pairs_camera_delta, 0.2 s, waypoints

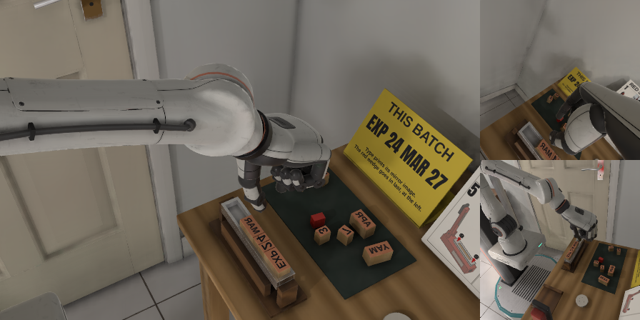R 51 51 871, 0 72 70, 70 -50 51, 16, tips 21 40 177, 23 93 178, 8 62 106, -14 57 93, -31 56 84. Base. Camera 1528, 0 -71 -71

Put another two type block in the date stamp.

position x=+18 y=-16 z=+16 rotation rx=+0.7 ry=-6.4 rz=-6.4 grip=-1 thumb thumb_x=+0 thumb_y=-1 thumb_z=+0 index index_x=-1 index_y=+0 index_z=+0 middle middle_x=-1 middle_y=+0 middle_z=+0 ring ring_x=+0 ring_y=+1 ring_z=-1 little little_x=+0 little_y=+0 little_z=+0 | base forward=+0 left=+0 turn_left=+0.0
